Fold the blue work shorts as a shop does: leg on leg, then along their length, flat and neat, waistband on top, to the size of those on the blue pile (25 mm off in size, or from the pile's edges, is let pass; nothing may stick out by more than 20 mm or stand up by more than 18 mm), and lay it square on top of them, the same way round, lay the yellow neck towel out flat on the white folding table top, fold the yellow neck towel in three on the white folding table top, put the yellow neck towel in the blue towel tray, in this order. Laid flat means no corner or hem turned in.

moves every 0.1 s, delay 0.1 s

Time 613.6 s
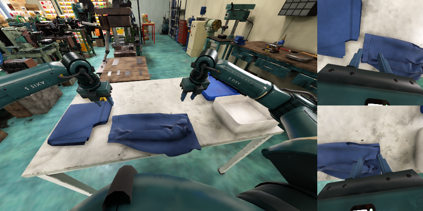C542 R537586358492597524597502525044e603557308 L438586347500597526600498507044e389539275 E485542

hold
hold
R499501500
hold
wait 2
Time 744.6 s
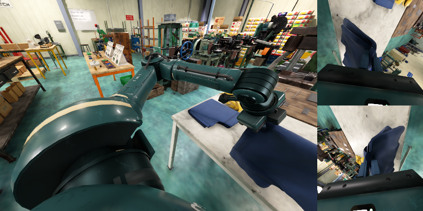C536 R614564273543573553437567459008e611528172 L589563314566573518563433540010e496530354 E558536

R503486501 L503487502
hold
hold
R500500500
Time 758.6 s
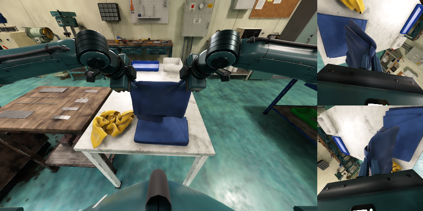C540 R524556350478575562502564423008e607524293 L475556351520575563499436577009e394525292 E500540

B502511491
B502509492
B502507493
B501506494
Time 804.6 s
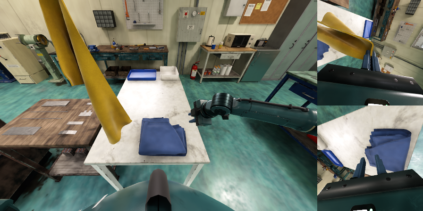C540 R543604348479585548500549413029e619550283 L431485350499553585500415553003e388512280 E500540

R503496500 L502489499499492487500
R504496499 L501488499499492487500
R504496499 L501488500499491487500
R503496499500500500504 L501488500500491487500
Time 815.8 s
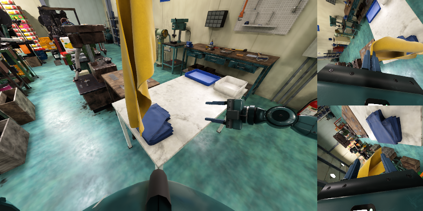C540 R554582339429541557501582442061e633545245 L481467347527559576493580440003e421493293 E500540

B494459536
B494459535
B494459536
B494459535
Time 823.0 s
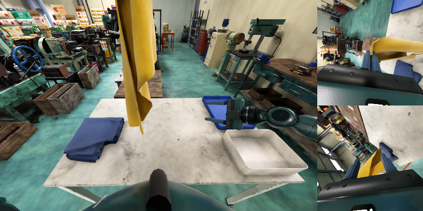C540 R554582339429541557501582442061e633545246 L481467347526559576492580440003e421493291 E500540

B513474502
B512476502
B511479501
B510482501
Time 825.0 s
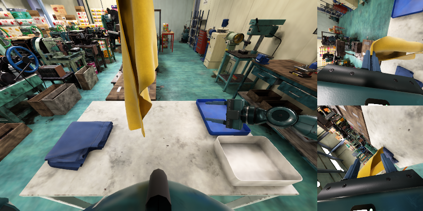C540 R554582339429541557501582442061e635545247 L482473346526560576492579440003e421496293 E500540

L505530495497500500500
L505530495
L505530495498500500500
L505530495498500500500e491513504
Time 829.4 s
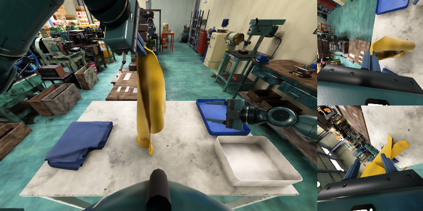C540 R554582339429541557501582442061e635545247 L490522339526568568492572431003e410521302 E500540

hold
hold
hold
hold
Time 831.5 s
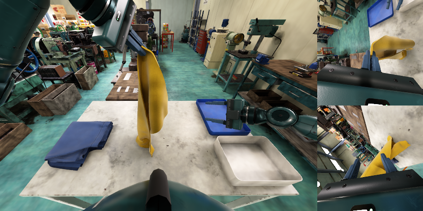C540 R554582339429541557501582442061e635545247 L490521339549568555469572438003e404528300 E500540

L500500500500514500500
L499499500500514500500
L499499500500513500500
L499499499500514500500
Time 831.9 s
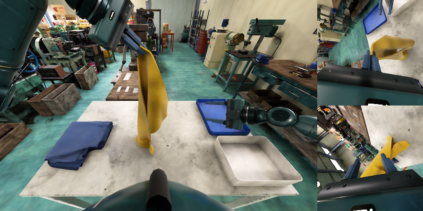C540 R554582339429541557501582442061e635545247 L490521338558568544457572445003e403532300 E500540

L499500499500514500500e498504499
L499499499500514500500
L499498499500513500500
L499499499500514500500
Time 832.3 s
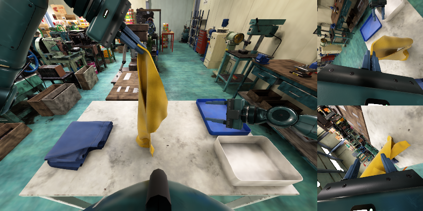C540 R554582339429541557501582442061e635544247 L489520338566568532447572455003e402534300 E500540

L499499499500514500500
L498500500500514500500
L498500500500513500500
L498499499500514500500
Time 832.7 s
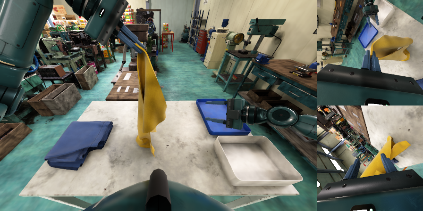C540 R554582339429541557501582442061e635544247 L489520338571568520440572464003e404536301 E500540

L498498498501514500500
L498499499501514500500
L498499499500514500500
L498500499500514501500
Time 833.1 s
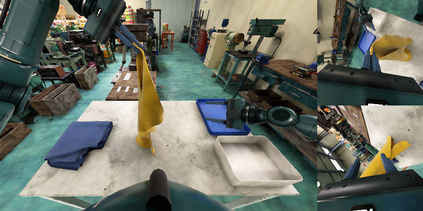C540 R554582339429541557501582442061e635544247 L488520337573568504434572479003e407536303 E500540

L498500499500513501500
L498500499500513500500
L498499499500513500500
L499499499500509500500
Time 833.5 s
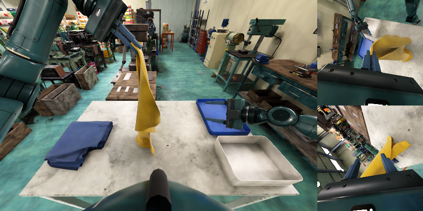C540 R554582339429541557501582442061e635544247 L487520337573568489431572492003e411536305 E500540

hold
hold
hold
hold
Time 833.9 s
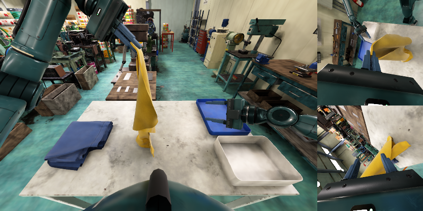C540 R554582339429541557501582442061e635544247 L486520337572568486431572496003e413535305 E500540

hold
hold
hold
hold
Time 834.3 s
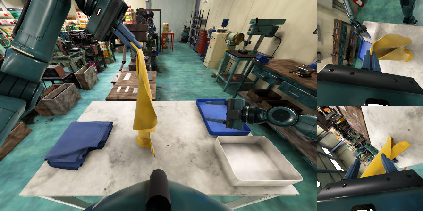C540 R554582339429541557501582442061e635544247 L486520337572568486431572496003e413535305 E500540

hold
hold
hold
hold
hold
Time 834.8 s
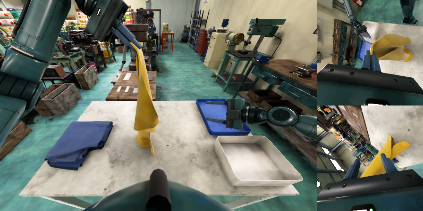C540 R554582339429541557501582442061e635544247 L486520337572568486431572496003e413535305 E500540

hold
hold
hold
hold
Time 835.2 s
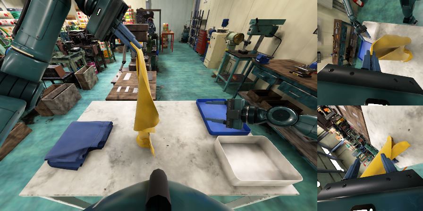C540 R554582339429541557501582442061e635544247 L486520337572568486431572495003e413535305 E500540

hold
hold
hold
hold
hold
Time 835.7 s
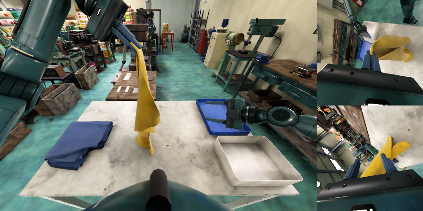C540 R554582339429541557501582442061e635544247 L486520337572568486431572495003e413535305 E500540

hold
hold
hold
hold
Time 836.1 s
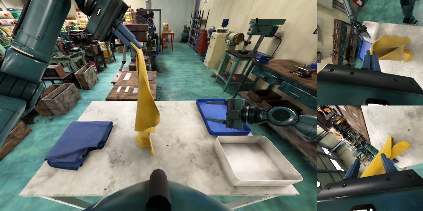C540 R554582339429541557501582442061e635544247 L486520337572568486431572495003e413535305 E500540

hold
hold
hold
hold
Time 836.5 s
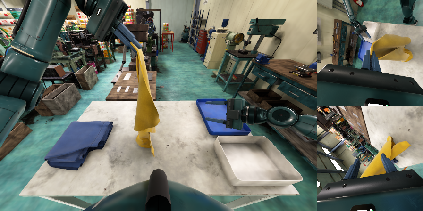C540 R554582339429541557501582442061e635544247 L486520337572568486431572495003e413535305 E500540

Re498526494 Le500500501
Re498532492
Re497535491
Re496536489
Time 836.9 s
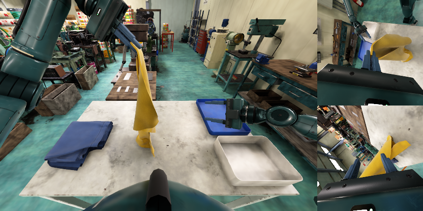C540 R553582338428541556502582442061e635547247 L486520337572568486431572496003e413536305 E500540

Re495537488
Re494538488
Re492538491
Re489537495
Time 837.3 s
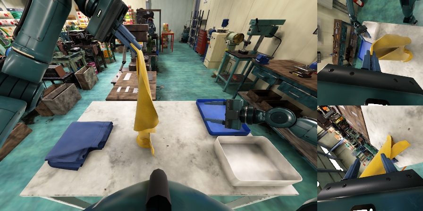C540 R553582338428541556502582442061e633559244 L486520337572568486431572495003e413536305 E500540

Re486537497
Re483540498
Re479541500
Re475542502
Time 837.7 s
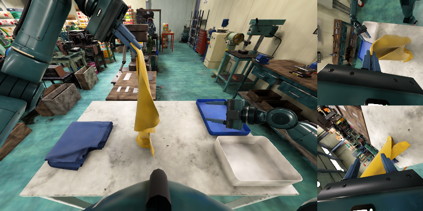C540 R554582339429541557501582442061e628575242 L486520337572568486431572496003e413536305 E500540

Re472540504
Re469539506
Re466536508
Re463534509
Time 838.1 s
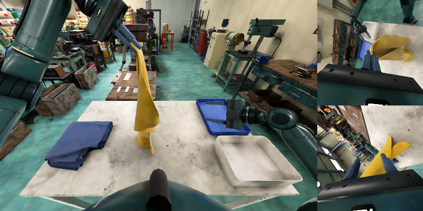C540 R554582339429541557501582442061e616592243 L486520337572568486431572495003e413536305 E500540

Re462530511
Re473519509
hold
hold
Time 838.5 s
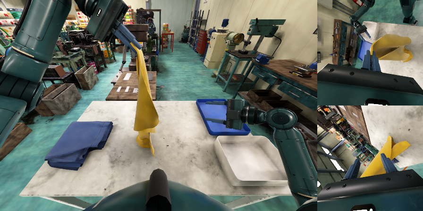C540 R554582339429541557501582442061e602604247 L486520337572568486431572496003e413536305 E500540

hold
hold
R493501497496497505500
R486502494492494510504
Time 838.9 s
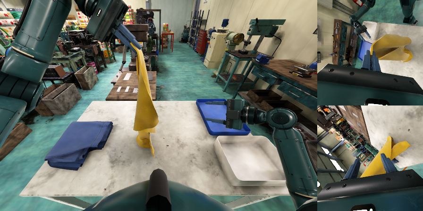C540 R554582339429541557501582442061e602604247 L486520337572568486431572495003e413536305 E500540

R483502492490493512500
R483501492490493512500
R483502492490493512500
R482503492490493512500
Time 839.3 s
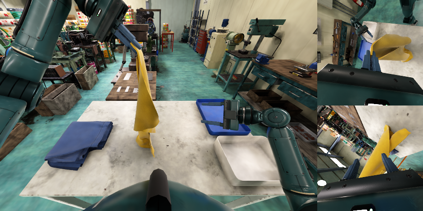C540 R549583336420537547495575434065e600605249 L486520337572568486431572495003e413536305 E500540

R483502492491493512500
R483502492491493512500
R484501492490493512500
R484500492490493512504
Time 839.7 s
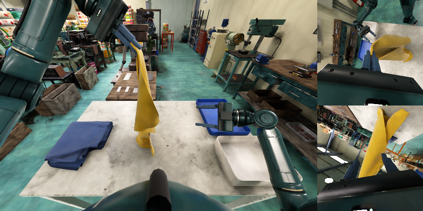C540 R542584333410528534491563423065e596607250 L486520337572568486431572495003e413536305 E500540

R484500491490493512500
R484502491490493512500
R484501491490493512500
R485501492490493513500
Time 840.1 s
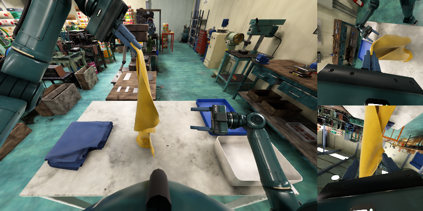C540 R534584329403513520489548413069e591610251 L486520337572568486431572495003e413536305 E500540

R485500493491493512500
R485501493490493512500
R485501493490493512500
R485502493490493512500
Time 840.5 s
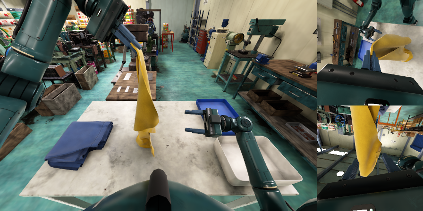C540 R529584326401500510491535407069e585612251 L486520337572568486431572495003e413536305 E500540

R485502493491493512500
R485502493491493512505
R485501493490494512500
R486500493490494512500
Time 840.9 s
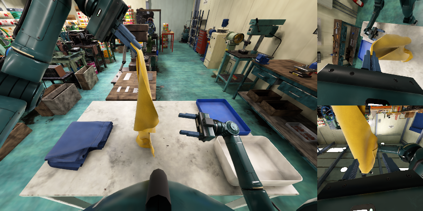C540 R522585323402481500496518402070e578614250 L486520337572568486431572495003e413536305 E500540

R486500493490493512500
R487500494491493511500
R491500496494495507500
hold
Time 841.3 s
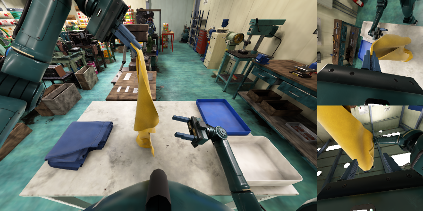C540 R516585320407464495504504400074e571616249 L486520337572568486431572495003e413536305 E500540

R500500500500500500503
hold
R501500500500501500494
hold
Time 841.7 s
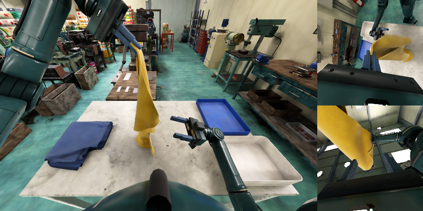C540 R515585320408462494506502400077e570616248 L486520337572568486431572495003e413536305 E500540

R500500500500500500500
hold
hold
R495498501500493500496
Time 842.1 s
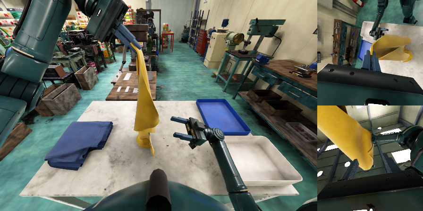C540 R515585320408462494505502400071e570617248 L486520337572568486431572495003e413536305 E500540

R489495503500486500491
R485493505499482499500
R483492504499481499495
R483492503499482500500
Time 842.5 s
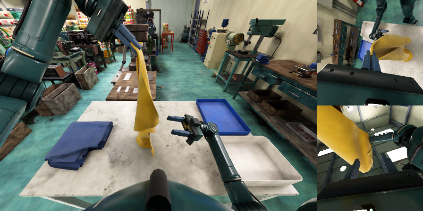C540 R511583321410462480521502402062e569614258 L486520337572568486431572495003e413536305 E500540

R483492502499484500500
R484493499499490500500
R483493495
R483493492
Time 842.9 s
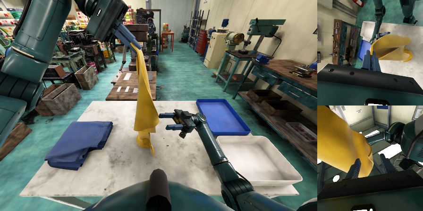C540 R505580322416462462541500409057e565610269 L486520337572568486431572495003e413536305 E500540

R483492491501500500503
R485493492
R487495492500500500495
R492497495
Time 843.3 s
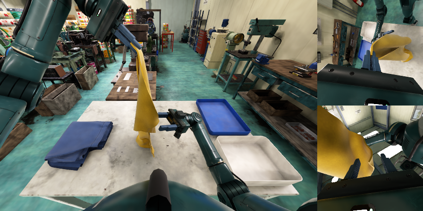C540 R498577318417462460543501410060e562611268 L486520337572568486431572495003e413536305 E500540

R497499498
R500500500500500500505
hold
hold
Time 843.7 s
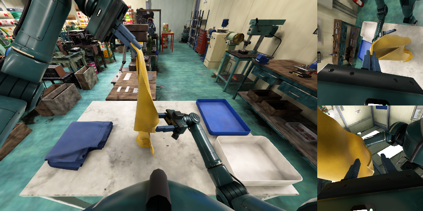C540 R495576317417462460543501410059e561612267 L486520337572568486431572495003e413536305 E500540

hold
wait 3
R500500500500500500491
hold
hold
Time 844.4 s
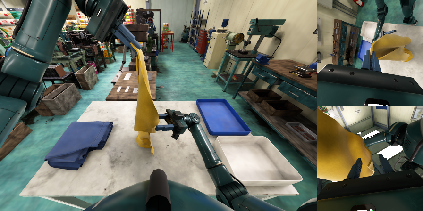C540 R496576317417462460543501410050e561612267 L486520337572568486431572495003e413536305 E500540

hold
R500500500500500500491
hold
hold
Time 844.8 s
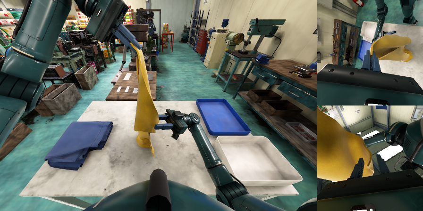C540 R495576317417462460543501410037e561612267 L486520337572568486431572495003e413536305 E500540

hold
R500500500500500500490
hold
hold
hold
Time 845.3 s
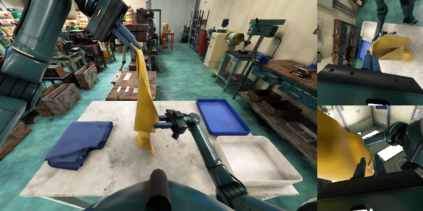C540 R495576317417462460543501410027e561612267 L486520337572568486431572495003e413536305 E500540

R500500500500500500494
hold
hold
hold
R500500500500500500493
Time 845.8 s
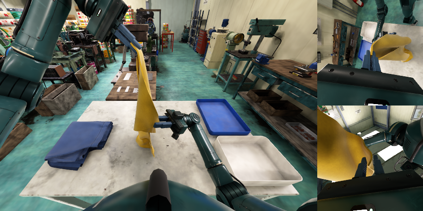C540 R495576317417462460543501410021e561612267 L486520337572568486431572495003e413536305 E500540

hold
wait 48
R500500500500500500494
hold
hold
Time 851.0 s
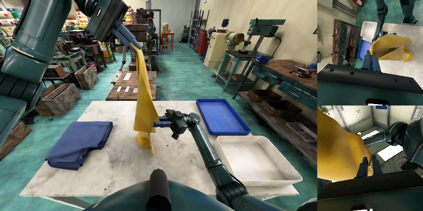C540 R495576317417462460543501410013e561612267 L486520337572568486431572495003e413536305 E500540

hold
R500499500500500500495
hold
hold
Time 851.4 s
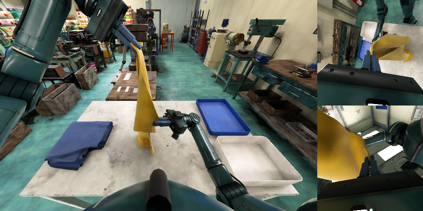C540 R495576317417462460543501410003e561612267 L486520337572568486431572495003e413536305 E500540

hold
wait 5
R504497501502503496500 L499499501499496499500
R507493503504506492500 L498497501497493499500
R510491505505508489500 L497496501495491499500
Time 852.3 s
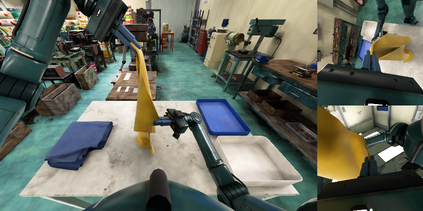C540 R496576317415463461542501409003e561612267 L486520337572568487431572494003e412536305 E500540

R512490505506508490500 L497496500495491498500
R513489506506508490500 L496496500496491498500
R514489506505508490500 L496496500496491498500
R514489506505507490500 L496496501495490499500
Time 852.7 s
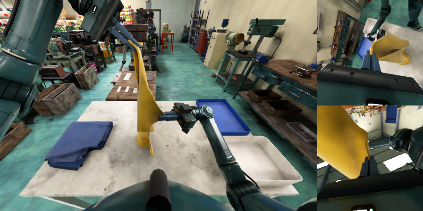C540 R501572319407480469531503405003e569610268 L485518337575566492434573481003e409537304 E500540

R514488506505507491500 L497496501495491499500
R514488505505508491500 L496496501495491498500
R515487505505508490500 L496496501495491498500
R515486505506507490500 L496495500495490499500
